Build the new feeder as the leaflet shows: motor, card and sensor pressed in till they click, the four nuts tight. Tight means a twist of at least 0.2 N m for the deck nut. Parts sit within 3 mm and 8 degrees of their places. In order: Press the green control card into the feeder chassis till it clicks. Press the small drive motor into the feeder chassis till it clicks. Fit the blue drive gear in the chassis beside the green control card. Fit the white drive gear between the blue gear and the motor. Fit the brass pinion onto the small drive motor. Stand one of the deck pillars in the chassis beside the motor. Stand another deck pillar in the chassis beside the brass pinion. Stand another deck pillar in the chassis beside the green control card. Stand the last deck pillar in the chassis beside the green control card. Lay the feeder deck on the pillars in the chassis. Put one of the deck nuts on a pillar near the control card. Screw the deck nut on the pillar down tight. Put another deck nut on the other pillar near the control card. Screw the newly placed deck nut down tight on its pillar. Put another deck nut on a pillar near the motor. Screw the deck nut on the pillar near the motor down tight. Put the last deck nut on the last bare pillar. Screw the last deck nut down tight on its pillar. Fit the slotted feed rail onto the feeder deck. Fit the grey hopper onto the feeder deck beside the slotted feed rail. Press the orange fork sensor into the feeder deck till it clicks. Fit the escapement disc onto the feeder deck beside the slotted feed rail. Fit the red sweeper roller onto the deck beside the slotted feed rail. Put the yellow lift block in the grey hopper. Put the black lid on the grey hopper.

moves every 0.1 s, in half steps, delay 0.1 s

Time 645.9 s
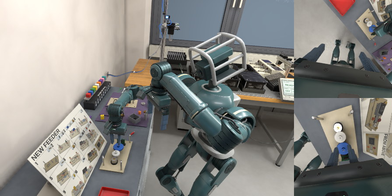C528 R468681447501600500402501518028e486638517 L520612406500600501461499592110e565591361

R492498597500508500500
R493500599502508498500
R493500599502506498500
R493500599500506500500
R492500597500508500500
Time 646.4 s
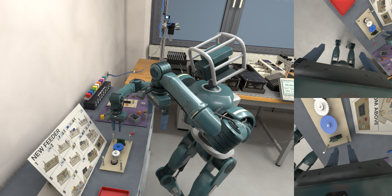C528 R466680474502600500403502524028e490637542 L520612406500600501461499592110e565591361

R491500598502508500500
R490498596502508500500
R491500598500506500500
R493500599500506500500
R497500598500508500500
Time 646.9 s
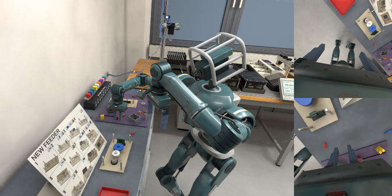C528 R464680500501600500405501530028e500635563 L520612406500600501461499592110e565591361

R500500596500510498500
R503500597502510498500
R503502597502510500500
R505502597500510500500
R507504597500510500500
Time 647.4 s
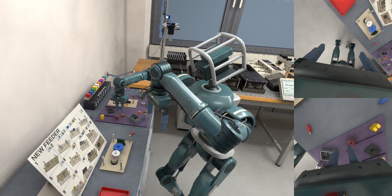C528 R464680527502600500408502539028e515630580 L520612406500600501461499592110e565591361

R509504598500510500500
R511506598500512500500
R513504597500512500500
R517502597502512500500
R519502598502512500500
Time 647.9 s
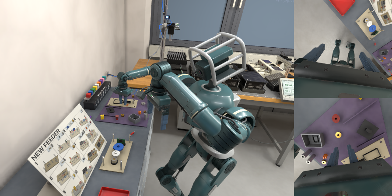C528 R467681553502600499412502548028e531623590 L520612406500600501461499592110e565591361

R521504596500512500500e552480518
R523506595500514500500
R523506595500514500500
R523506595502514500500
R520504594500514500500
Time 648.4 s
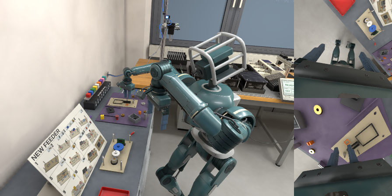C528 R473682579502600499419502558028e545617594 L520612406500600501461499592110e565591360

R520504594500512500500
R523504595500512500500
R520504594502514502500
R520506592502514500500
R520508584500512500500e504508501
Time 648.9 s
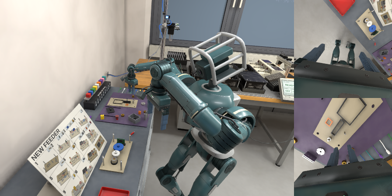C528 R478683605501600499427501568028e551613595 L520612406500600501461499592110e565591360

R517514568500510500500
R512522549
R506528529502504500500
R503528516
R501522506
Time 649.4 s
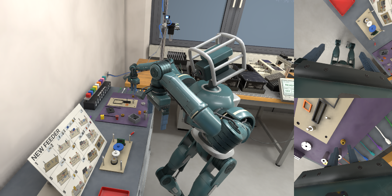C528 R482689619502600499432502573028e551615595 L520612406500600501461499592110e565591361

R500514502
R500508500
hold
hold
hold
R500504498
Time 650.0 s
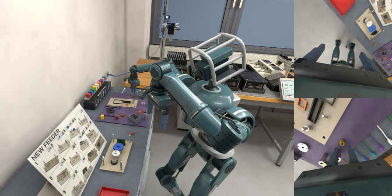C528 R482692620502600499432501573028e550616595 L520612406500600501461499592110e565591361

R499508496
R497514496
R497518496
R499522496
R499524496
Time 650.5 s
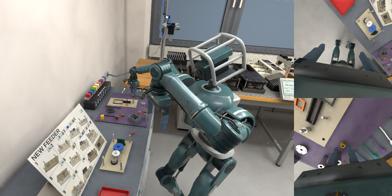C528 R481695619502600499432502573028e549616595 L520612406500600501461499592110e565591361

R500520498
R500516500
R500512500
R500510500
R500506500
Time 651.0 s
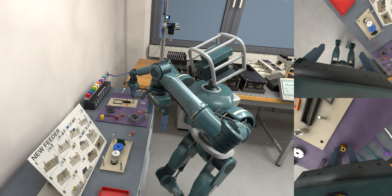C528 R481700618502600499432501573028e547617595 L520612406500600501461499592110e565591361

hold
hold
R500500500500500500472
hold
hold
hold
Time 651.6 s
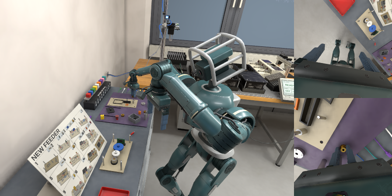C528 R481700618502600499432502573016e547617595 L520612406500600501461499592110e565591361

hold
hold
R500488500
R500474500
R500454500
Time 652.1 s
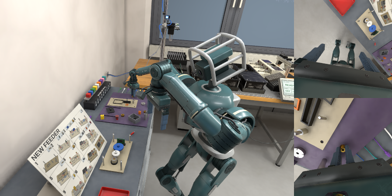C528 R481698618502600500432501573015e547617595 L520612406500600501461499592110e565591361

R499436496
R497424484500498500500e523492504
R494426469500496500500
R489452441500492500500
R484482416500488498500
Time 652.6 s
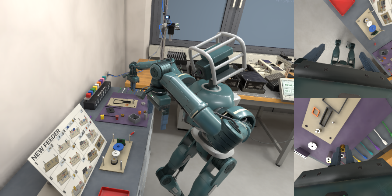C528 R481682615501600500431501572015e552614595 L520612406500600501461499592110e565591360

R481494404498484500500
R483498403498484500500
R483498401498486500500
R483498401500486500500
R483498403500486500500
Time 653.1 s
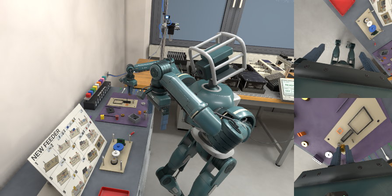C528 R476680588501600500421501562015e551614595 L520612406500600501461499592110e565591360

R483498401498486500500e464520495
R483498403498486498500e462524493
R484500405500486498500
R483500403500484500500
R481498404500484500500
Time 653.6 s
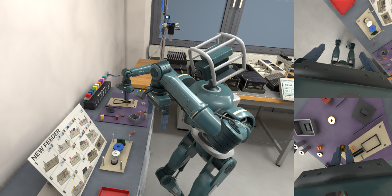C528 R471679561502600500414502550015e541618593 L520612406500600501461499592110e565591361

R483498401500486500500
R483498403500488500500
R485498401498486500500
R487498403498488500500
R491498402500488500500
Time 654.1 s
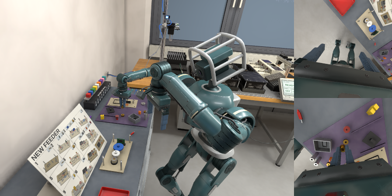C528 R467679535502600500408502539015e525626587 L520612406500600501461499592110e565591361

R493498403500488500500e438522453
R495500401498490500500
R493500402498492500500
R495500401500492500500
R497498403500490500500
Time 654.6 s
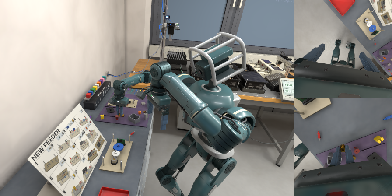C528 R465678508502600500405502530015e508633573 L520612406500600501461499592110e565591361

R502500404500492500500
R503500402500494500500
R503500402500494502500
R505500401498494500500
R507500401498494500500
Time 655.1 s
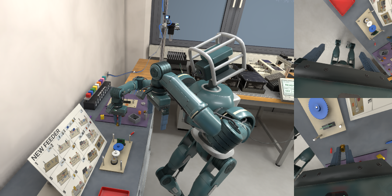C528 R466678482502600500403502523015e494638553 L520612406500600501461499592110e565591361

R508500403500494500500
R508500403500496500500
R505498401498496502500
R507498401498494502500
R507500401500494500500
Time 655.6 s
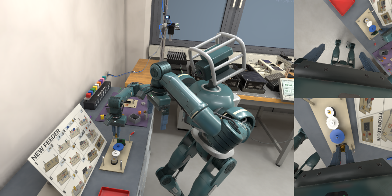C528 R467678455502600500402502519015e487639529 L520612406500600501461499592110e565591361

R505506411500496500500
R503514422498496500500
R501522441
R498526458
R497526472
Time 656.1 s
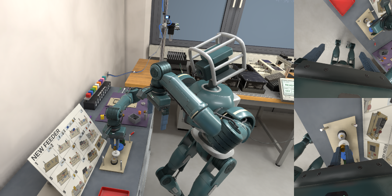C528 R468682435502600500401502515015e487638508 L520612406500600501461499592110e565591361

R497520482
R498514490
R501508494
hold
R500502498
